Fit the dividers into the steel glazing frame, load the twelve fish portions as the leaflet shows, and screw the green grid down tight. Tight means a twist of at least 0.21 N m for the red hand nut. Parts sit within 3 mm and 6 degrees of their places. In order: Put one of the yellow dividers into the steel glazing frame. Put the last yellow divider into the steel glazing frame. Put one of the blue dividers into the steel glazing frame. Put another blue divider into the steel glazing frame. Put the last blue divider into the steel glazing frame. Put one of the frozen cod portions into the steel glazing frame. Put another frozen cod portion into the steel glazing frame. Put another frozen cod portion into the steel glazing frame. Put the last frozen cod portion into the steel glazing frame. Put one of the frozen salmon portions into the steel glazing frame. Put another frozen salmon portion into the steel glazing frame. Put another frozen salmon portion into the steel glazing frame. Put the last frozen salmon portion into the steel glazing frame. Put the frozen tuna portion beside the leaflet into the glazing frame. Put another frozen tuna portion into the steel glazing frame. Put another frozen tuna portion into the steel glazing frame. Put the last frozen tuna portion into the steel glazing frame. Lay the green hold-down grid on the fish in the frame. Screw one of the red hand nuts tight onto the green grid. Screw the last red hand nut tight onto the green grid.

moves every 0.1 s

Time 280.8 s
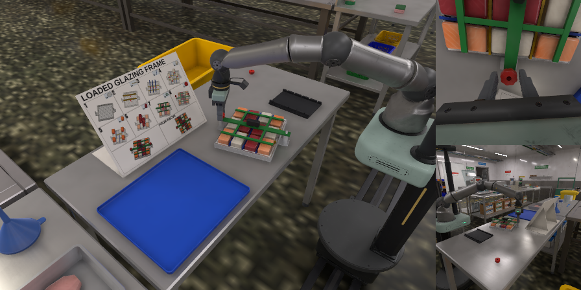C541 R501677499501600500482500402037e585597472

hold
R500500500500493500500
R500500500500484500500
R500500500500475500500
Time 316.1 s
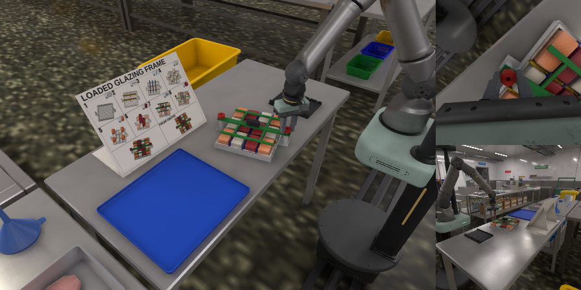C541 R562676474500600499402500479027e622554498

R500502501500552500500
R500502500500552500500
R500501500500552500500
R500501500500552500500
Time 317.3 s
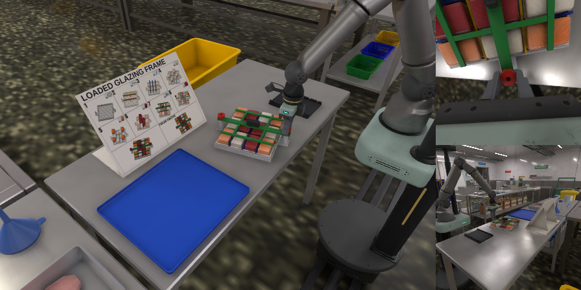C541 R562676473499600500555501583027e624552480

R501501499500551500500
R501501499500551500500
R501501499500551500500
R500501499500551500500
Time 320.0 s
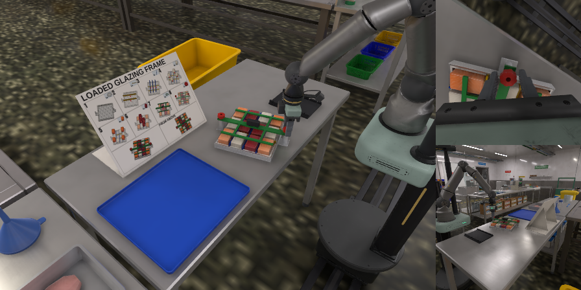C541 R561676474500600501501501400037e626556458

R499499500500475500500
R500500500500467500500
R500499500500459500500
R500499500500453500500
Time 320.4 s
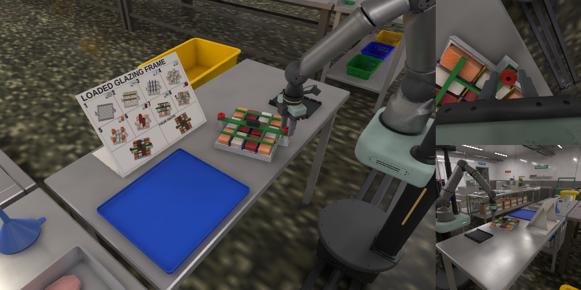C541 R561676474500600501548501412037e626554463

R500500500500450500500
R500500501500450500500
R500500500500450500500
R501500500500449500500
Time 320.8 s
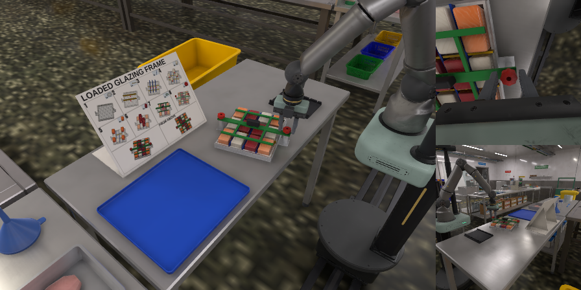C541 R561676473499600501596501470037e626553469

R501500500500449499500
R500500500500449500500
R500500500500449500500
R501500500500449500500
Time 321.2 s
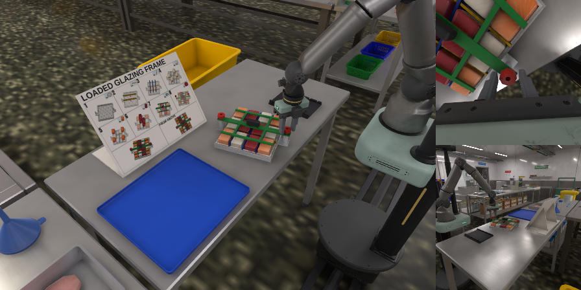C541 R562676473499600501588501547037e625552476

R500500500500449500500
R500500500500450500500
R500500499500450500500
R500500500500449499500
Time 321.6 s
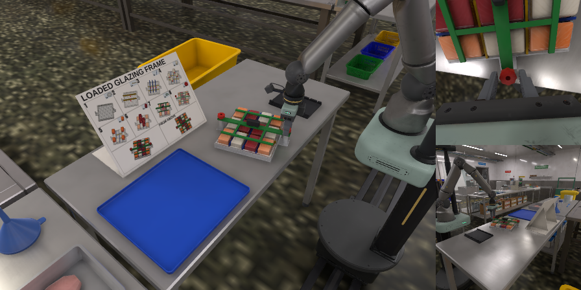C541 R562676473499600500530501595037e625552481

R500500500500449499500
R500500500500449500500
R500500500500450500500
R500500500500450500500
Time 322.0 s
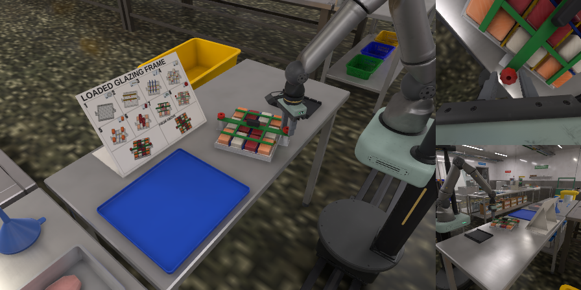C541 R563676473500600499454500589037e624552487

R500500500500449500500
R500500500500449500500e499501510
R500500500500449500500
R500500500500449500500
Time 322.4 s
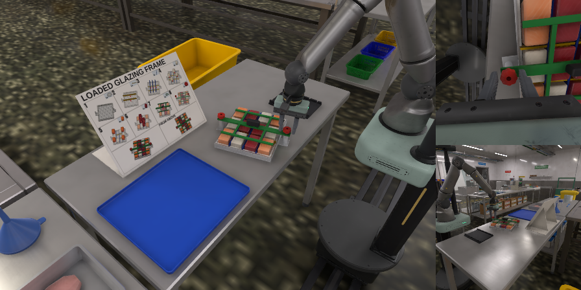C541 R562676474500600499408500539037e623553492

R500501501500450500500
R500502500500450500500
R500501500500449500500
R500500500500449500500
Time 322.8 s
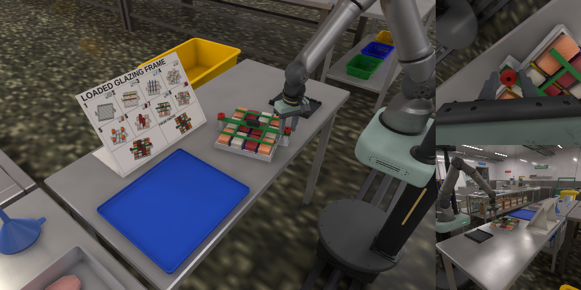C541 R562676474501600500411501454037e622555499

R500500500500450500500
R500500500500451500500
R500500500500456500500
R500500500500463500500
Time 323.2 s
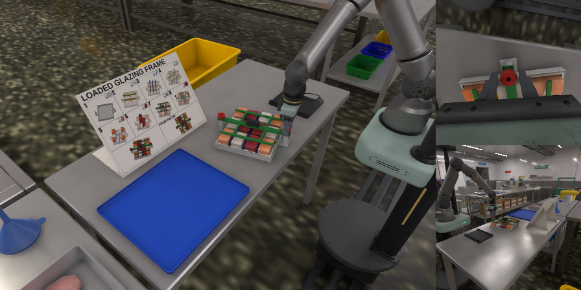C541 R561676474501600501465501406037e621557506

R500500500500472500500
R500500500499481500500
R500500500499491500500
R500500500500497500500
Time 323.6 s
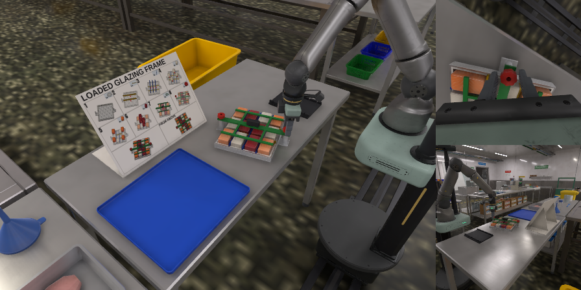C541 R561676474500600500496500400037e620558510

hold
hold
R500500500500501500497
hold
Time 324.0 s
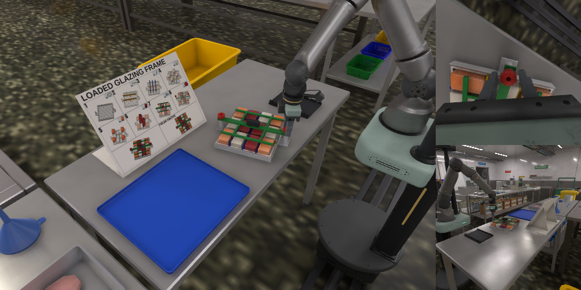C541 R561676474500600500496500400036e620558510

R500500500500500500497
R500500500500500500497
R500500500500500500497
R500500500500500500497
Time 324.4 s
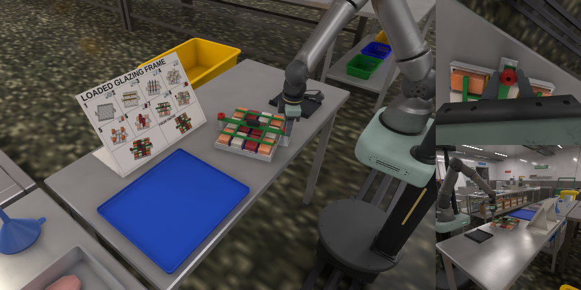C541 R561676474500600500496500400030e620558510

R500500500500500500497
R500500500500500500497
hold
R500500500500500500497
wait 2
R500501500500507500500
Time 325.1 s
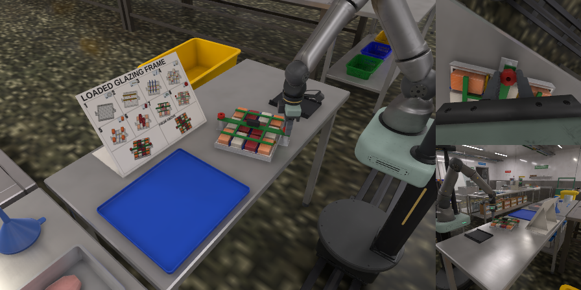C541 R561676474500600500495500400027e620558510

R500502500500516500500
R500502500500524500500
R500502500500531500500
R500502500500540500500
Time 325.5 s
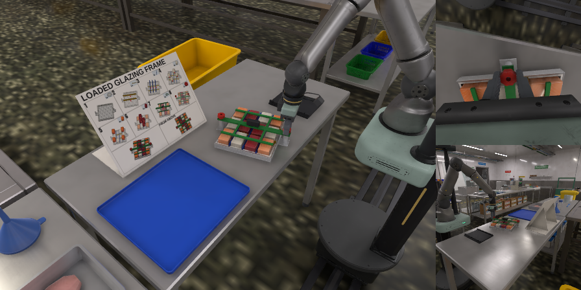C541 R561676474501600500455500411027e621557506

R500502500500547500500
R500501500500551500500
R500501500500552500500
R501501500500552500500
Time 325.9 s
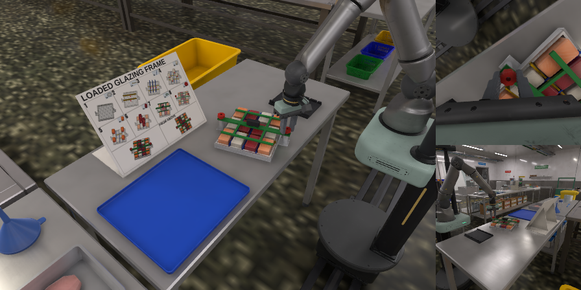C541 R562676474500600500405500468027e622555499

R501501500500551500500
R501501500500551500500
R501501500500552500500
R501501500500552500500
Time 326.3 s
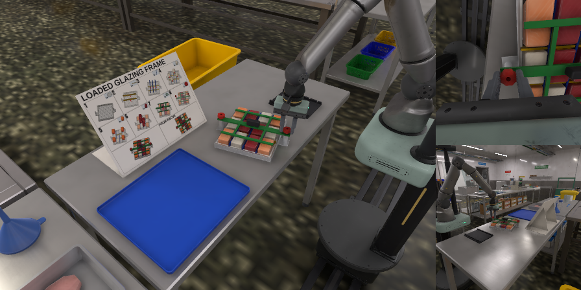C541 R562676474500600499410500544027e623553493

R501501500500551500500
R501501500500551500500
R501501500500551500500
R501501500500551500500
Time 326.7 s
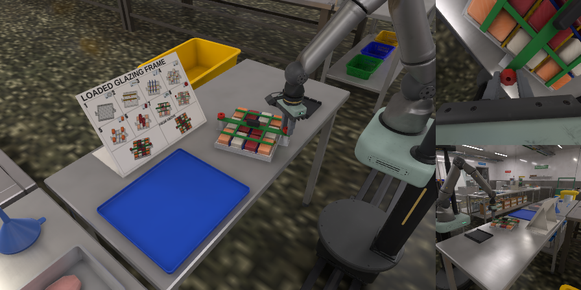C541 R562676473499600500468500595027e623552487

R501501500500552500500
R501501500500552500500e502500484
R501501500500551500500
R501501500500551500500
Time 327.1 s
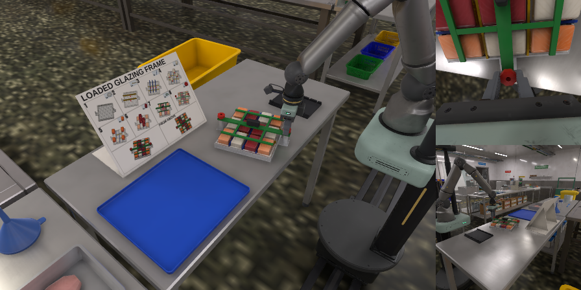C541 R562676473499600500545500589027e624552480

R501501500500551500500
R501501500500551500500
R501501500500552500500
R501501499500552500500
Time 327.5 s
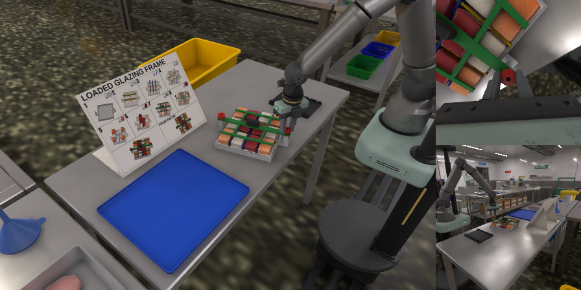C541 R561676473500600501595500530027e625553475

R501501499500551500500
R501501499500551500500
R501501499500551500500
R501501499500551500500
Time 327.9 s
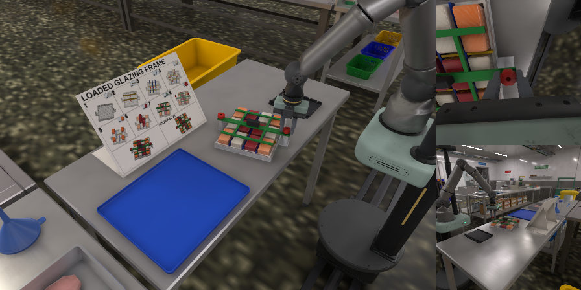C541 R561677473500600501589500454027e625553469

R501501499500551500500
R501501499500551500500e501504481
R500501500500549500500
R500501500500543500500
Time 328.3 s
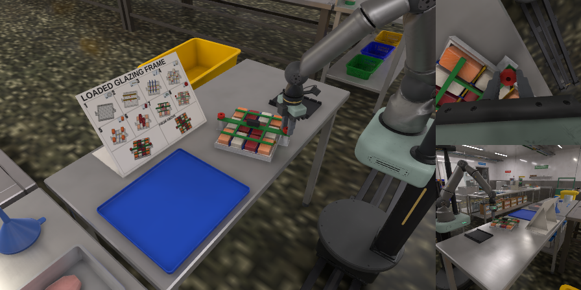C541 R561677474501600500533500406027e626555461

R500501500500535500500
R500501499500526500500
R500500499500519500500e501504488
R500500499500510500500
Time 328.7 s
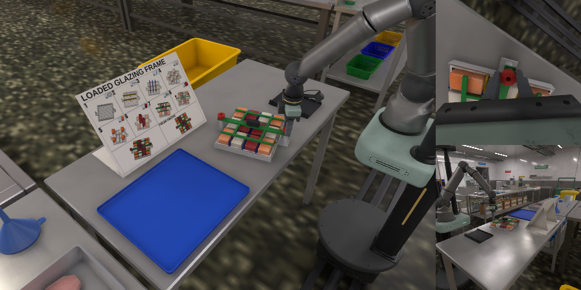C541 R561677474501600500498500400027e626556456

hold
hold
R500500500500500500510
hold
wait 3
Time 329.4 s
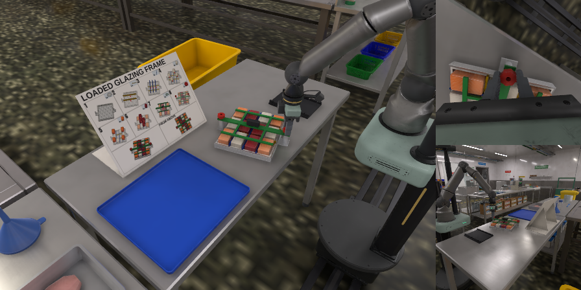C541 R561677474501600500495500400033e626557455

hold
hold
hold
R500500500500492500500
R500500500500483500500
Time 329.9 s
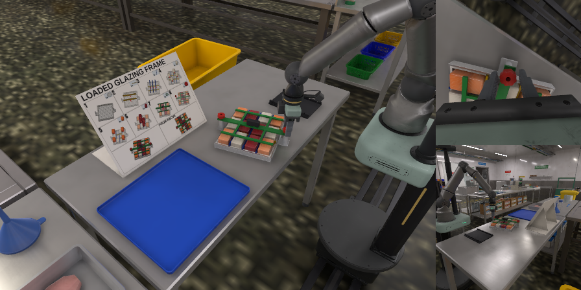C541 R561677474501600500500500400037e626556456

R500500500500475500500
R500500500500468500500
R500500500500459500500
R500500499500452500500
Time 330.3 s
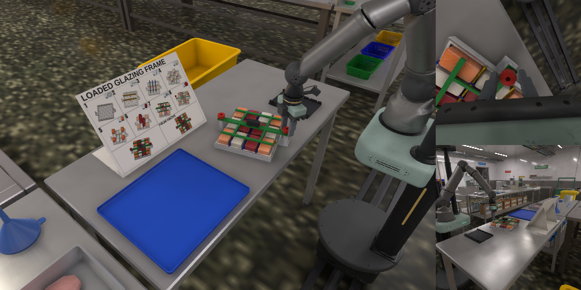C541 R561677474500600501548500412037e626555461

R500500500500450500500
R500500500500450500500
R500500500500450500500
R500500500500449500500
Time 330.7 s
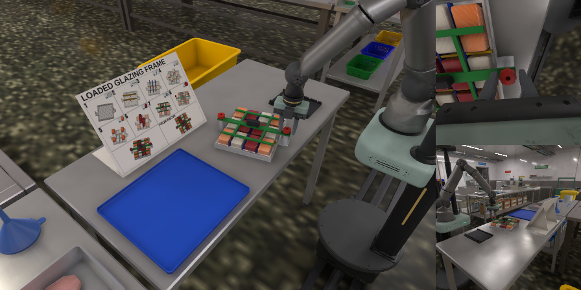C541 R561677473500600501596501471037e626553468

R500500501500449500500
R500500500500449500500
R500500500500450500500
R500500500500450500500
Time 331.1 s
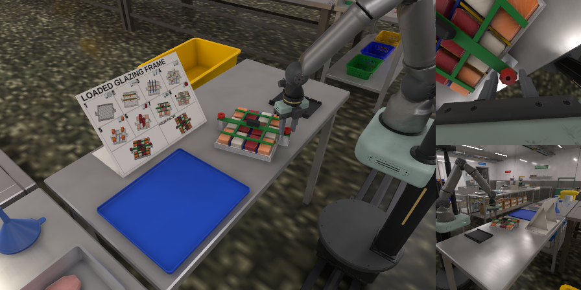C541 R561677473499600501588501547037e625553474

R500499500500449499500
R500499500500449499500
R500500500500449500500
R500500501500450500500
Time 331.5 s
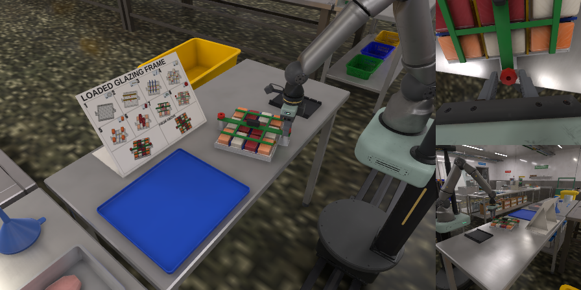C541 R562676473499600500530500596037e624552480

R500500501500449500500
R500501500500449500500
R501501500500449500500
R501500500500449500500
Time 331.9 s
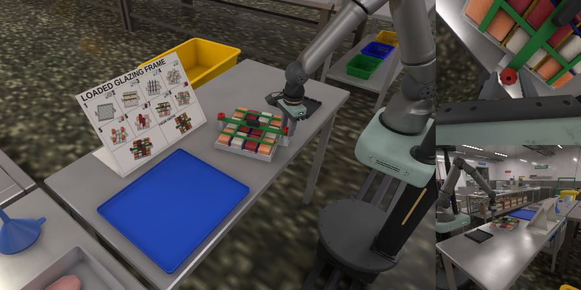C541 R562677473499600500462500593037e624552486

R500500500500450500500
R500500499500450500500e498501510
R499500499500449500500
R500500500500449500500
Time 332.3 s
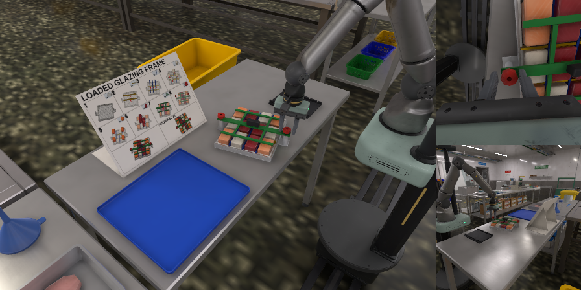C541 R562677474500600499405500530037e623553491

R500500501500449500500
R500500501500450500500
R500500500500449500500
R500500500500449500500
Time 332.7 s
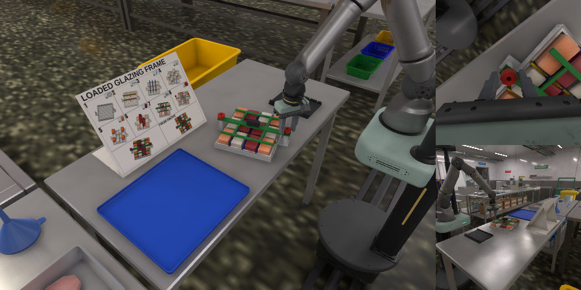C541 R562676474501600499411500454037e622554498

R500500500500449500500
R500500500500451500500
R500500500500457500500
R500500500500464500500
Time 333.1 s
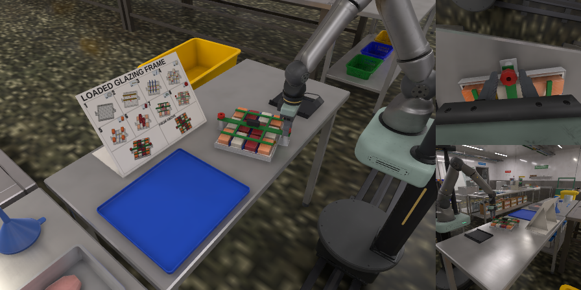C541 R562676474501600500465500406037e621557506

R500500500500472500500
R500500500500481500500
R500501500500490500500
hold
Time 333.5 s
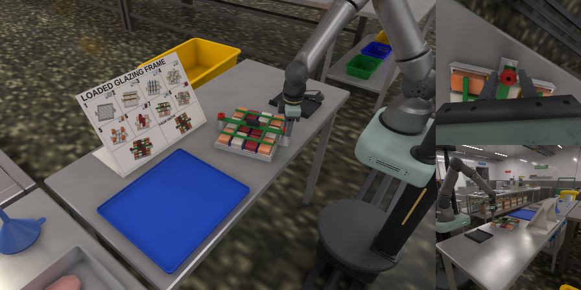C541 R561677474501600501496501400037e620558509

hold
hold
R500499500500500500497
hold
R500500500500500500497
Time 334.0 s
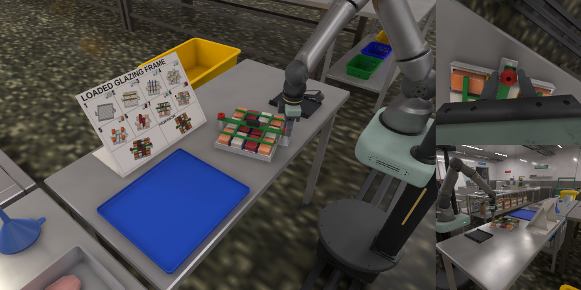C541 R561676474501600501496501400033e620558509

R500500500500500500497
R500500499500500500497
R500500499500500500497
R500500500500500500497
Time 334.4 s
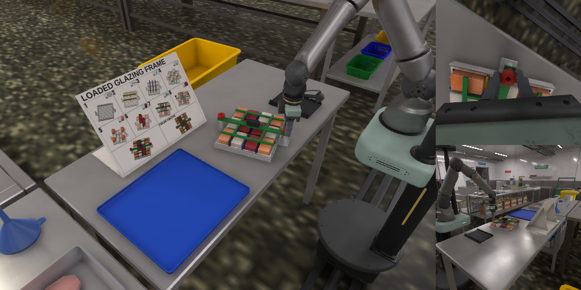C541 R561676474501600501496501400027e620558509

R500500500500500500497
hold
R500500500500500500497
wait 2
R500501500500507500500e501498494
R500502500500516500500
R500502500500524500500
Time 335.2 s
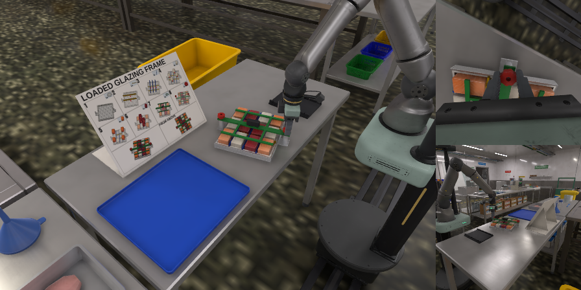C541 R561676474501600501485501401027e621557507

R499502500500531500500
R500502500500540500500
R500502500500548500500
R500502500500551500500
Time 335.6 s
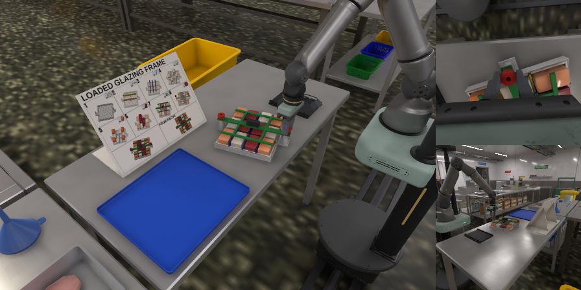C541 R562676474501600500432501426027e621555501

R500502500500552500500
R500502500500552500500
R500502500500552500500
R500502500500552500500
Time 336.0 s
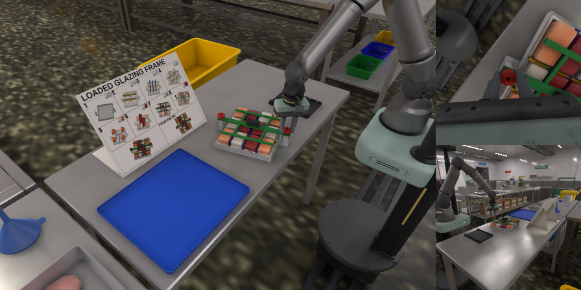C541 R562676474500600499400500496027e622554494

R500502501500552500500
R501501500500552500500
R501501500500552500500
R501501500500552500500
